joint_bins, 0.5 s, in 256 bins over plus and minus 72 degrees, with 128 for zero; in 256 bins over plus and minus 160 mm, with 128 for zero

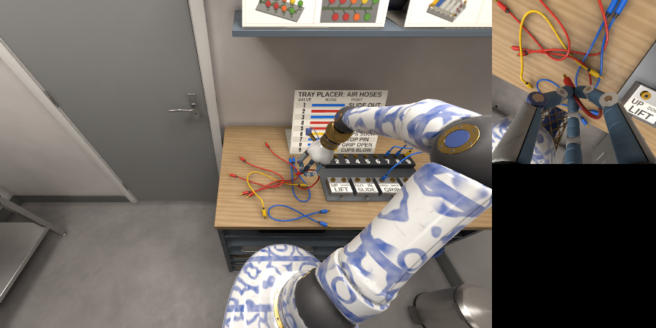R joints 57 31 50 108 -11 52 93, 481 -74 145, 4 26 -97, -14 -96 -26, 5, tips 0 -10 148, 8 5 147, -10 5 148. Torso joints 594. Base. Head 0 50. Camera 17 151 734, 64 0 -77, 0 -100 0

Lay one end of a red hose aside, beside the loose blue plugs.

112 151 123 90 115 151 109 0 128 127 127 127 129 128 128 128 128 128 128 128 128 128 128
